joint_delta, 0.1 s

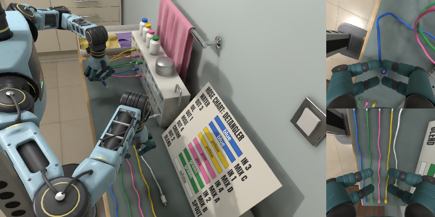R joints 76 76 -78 131 86 -91 55, 362 -261 907, 0 0 -100, 100 0 0, 24, tips 19 -20 109, 19 20 109, -19 20 109, -19 -20 109. L joints 49 58 -59 136 72 -102 -88, 330 183 876, -1 1 -100, 93 36 -1, 0, tips 19 7 110, 19 -9 109, -19 -9 107, -19 9 107. Torso joints 656. Base. Camera 224 -723 1590, 31 65 -69, 93 -34 10

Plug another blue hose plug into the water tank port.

Rt500500500i500501499m500500500r500499499 L483452453459431522478500t500497498i500504497m500500500r500500500 B500500500
